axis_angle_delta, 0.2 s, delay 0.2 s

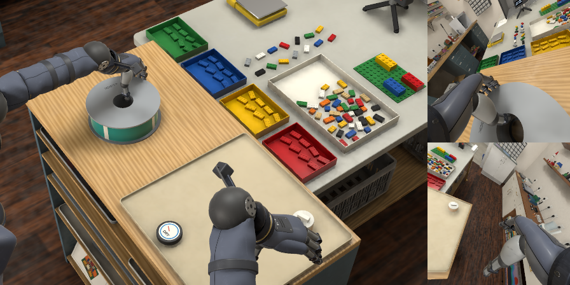R 596 5 1167, 0 0 -100, 100 0 0, 96, tips 15 -12 123, 21 106 124, 4 106 125, -13 107 122, -28 104 102. L 492 765 925, 10 -2 -100, -68 -73 -5, 65, tips 15 -8 125, 21 -89 126, 4 -89 125, -13 -88 121, -27 -88 109. Camera 250 -602 2218, 22 63 -74, 95 -30 3

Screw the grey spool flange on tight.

right position: -0.1 0.0 0.0
left position: 0.1 -0.3 0.2; rotation: -0.04 0.05 -1.00 2.6; gripper: 5.0; thumb: 0.0 -2.5 -0.4; index: 0.0 1.8 -0.1; middle: 0.0 0.5 0.0; ring: 0.0 0.3 0.0; little: 0.0 0.1 0.0
